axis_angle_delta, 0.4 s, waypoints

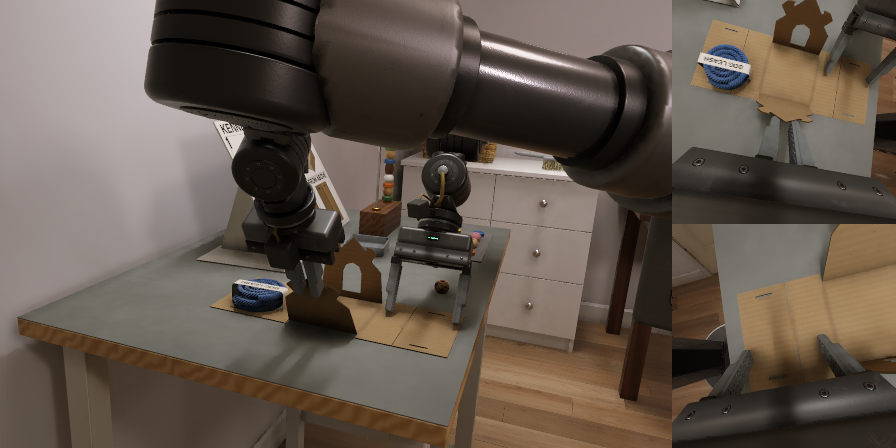R 406 50 17, -10 49 -86, 98 20 0, 90. L 501 218 85, 10 -49 -87, -98 -20 0, 14. Camera 112 774 346, 51 -82 -25, -84 -54 4

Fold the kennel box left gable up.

right position: 0.1 0.0 -0.9; rotation: -0.21 -0.60 0.77 0.4; gripper: 9.0
left position: 0.4 -1.4 0.0; rotation: -0.98 -0.21 0.02 2.6
